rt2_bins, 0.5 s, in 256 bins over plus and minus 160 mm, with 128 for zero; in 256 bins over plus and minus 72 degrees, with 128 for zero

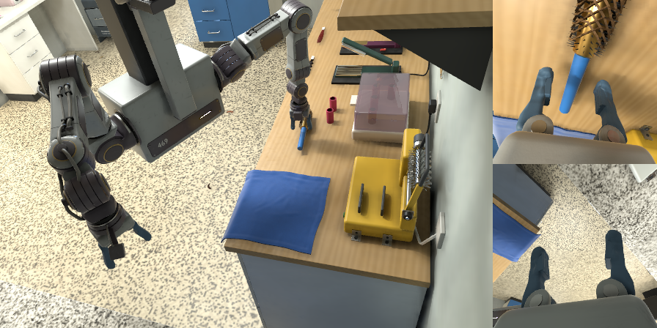R 376 -346 427, 0 0 -100, 0 -100 0, 72. L 85 463 65, 0 0 -100, 83 56 0, 52. Base. Camera 949 -380 1044, -62 39 -68, 66 73 -18

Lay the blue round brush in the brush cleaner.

0 128 128 128 128 128 128 0 129 128 102 129 128 128 156 128 128 128
